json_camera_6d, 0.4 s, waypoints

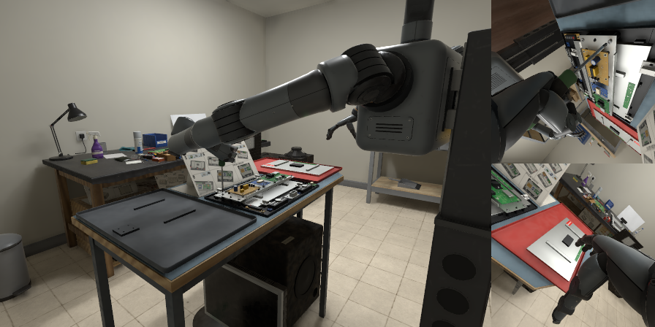R 506 -123 1380, 1 98 22, -83 -11 54, 96, tips 17 -26 116, 31 121 114, 6 122 115, -20 122 111. L -49 -32 1037, 51 9 86, -70 -53 47, 0, tips 23 -36 94, 25 -44 68, 6 -38 65, -13 -36 58. Base. Camera 370, -1 -98 -22
{"right": {"position": [0.506, -0.123, 1.380], "rotation": [-0.553, 0.187, -0.812, -0.833, -0.110, 0.542], "gripper": 0.096, "thumb": [0.017, -0.026, 0.116], "index": [0.031, 0.121, 0.114], "middle": [0.006, 0.122, 0.115], "ring": [-0.020, 0.122, 0.111]}, "left": {"position": [-0.049, -0.032, 1.037], "rotation": [-0.498, 0.843, 0.204, -0.705, -0.530, 0.471], "gripper": 0.000, "thumb": [0.023, -0.036, 0.094], "index": [0.025, -0.044, 0.068], "middle": [0.006, -0.038, 0.065], "ring": [-0.013, -0.036, 0.058]}, "base": [0.000, 0.000, 0.000]}

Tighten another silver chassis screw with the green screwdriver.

{"right": {"position": [0.506, -0.123, 1.379], "rotation": [-0.557, 0.188, -0.809, -0.830, -0.110, 0.547], "gripper": 0.096, "thumb": [0.016, -0.030, 0.114], "index": [0.030, 0.121, 0.114], "middle": [0.006, 0.122, 0.115], "ring": [-0.020, 0.122, 0.111]}, "left": {"position": [-0.064, -0.034, 1.047], "rotation": [-0.479, 0.876, 0.054, -0.844, -0.477, 0.246], "gripper": 0.000, "thumb": [0.023, -0.036, 0.094], "index": [0.025, -0.045, 0.064], "middle": [0.006, -0.045, 0.066], "ring": [-0.013, -0.043, 0.061]}, "base": [0.000, 0.000, -0.001]}
